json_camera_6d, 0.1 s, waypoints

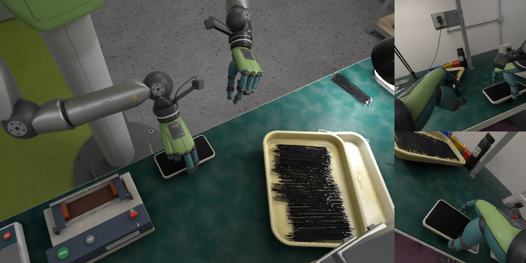R -36 67 844, -2 54 84, 46 75 -47, 75, tips 15 1 125, 23 91 125, 6 91 125, -10 43 56, -22 42 51. L 101 -96 833, -25 89 37, -44 -45 78, 6, tips 15 -32 124, 16 -61 125, 6 -44 74, -10 -40 66, -21 -39 60. Camera 783, 2 -53 -85
{"right": {"position": [-0.036, 0.067, 0.844], "rotation": [0.885, -0.385, 0.261, 0.465, 0.751, -0.469], "gripper": 0.075, "thumb": [0.015, 0.001, 0.125], "index": [0.023, 0.091, 0.125], "middle": [0.006, 0.091, 0.125], "ring": [-0.010, 0.043, 0.056], "little": [-0.022, 0.042, 0.051]}, "left": {"position": [0.101, -0.096, 0.833], "rotation": [-0.864, -0.034, -0.503, -0.436, -0.450, 0.780], "gripper": 0.006, "thumb": [0.015, -0.032, 0.124], "index": [0.016, -0.061, 0.125], "middle": [0.006, -0.044, 0.074], "ring": [-0.010, -0.040, 0.066], "little": [-0.021, -0.039, 0.060]}}

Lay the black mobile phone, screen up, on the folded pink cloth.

{"right": {"position": [-0.034, 0.069, 0.847], "rotation": [0.887, -0.384, 0.258, 0.462, 0.753, -0.468], "gripper": 0.060, "thumb": [0.016, 0.025, 0.125], "index": [0.022, 0.077, 0.125], "middle": [0.006, 0.081, 0.124], "ring": [-0.010, 0.044, 0.056], "little": [-0.021, 0.042, 0.051]}, "left": {"position": [0.101, -0.096, 0.834], "rotation": [-0.864, -0.035, -0.503, -0.436, -0.450, 0.780], "gripper": 0.006, "thumb": [0.014, -0.032, 0.124], "index": [0.015, -0.061, 0.125], "middle": [0.006, -0.043, 0.074], "ring": [-0.010, -0.040, 0.066], "little": [-0.021, -0.040, 0.059]}}
